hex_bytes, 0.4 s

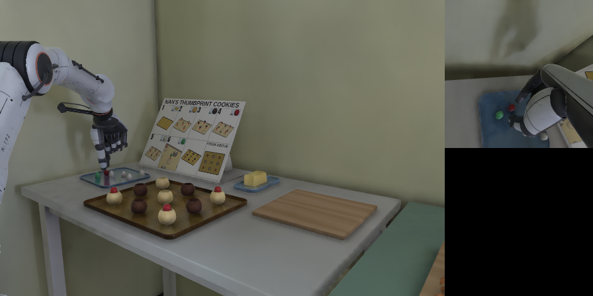R -416 289 1225, 0 100 -1, -10 1 100, 15, tips 21 41 176, 22 93 178, 9 61 105, -14 57 94, -30 55 85. Base. Camera 343, 0 19 98, 100 1 0

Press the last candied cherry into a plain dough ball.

7FF80E8127FB7FA7FCE3D800800800800800800800800800800800800800800800800800800
